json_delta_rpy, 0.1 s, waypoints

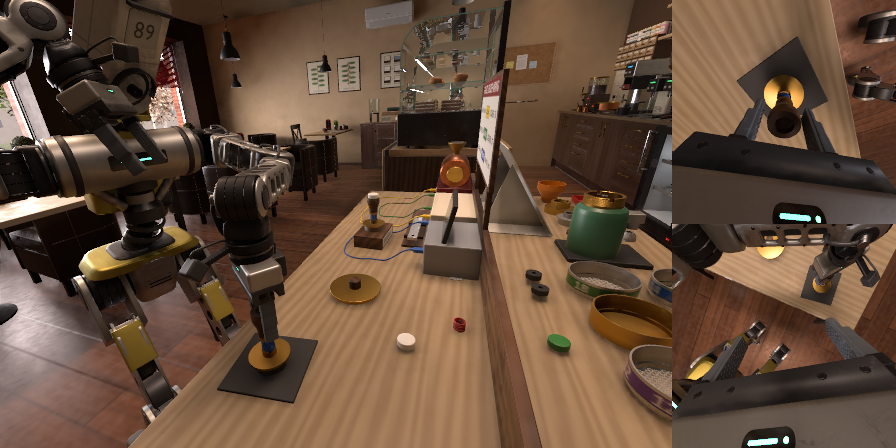R 331 -56 344, 25 35 -90, 82 -57 0, 110. L 539 -22 90, 0 0 -100, -95 32 0, 52. Base. Camera 899 -241 406, -62 70 -36, 77 64 -6

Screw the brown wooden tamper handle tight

{"right": {"position": {"x": 0.4, "y": -0.3, "z": -0.8}, "rotation": {"roll": 0.1, "pitch": 0.1, "yaw": 0.4}}, "left": {"position": {"x": 0.0, "y": 0.1, "z": 0.1}, "rotation": {"roll": 0.0, "pitch": 0.0, "yaw": 14.7}}, "base": {"forward": -0.3, "left": 0.0, "turn_left": 0.0}}
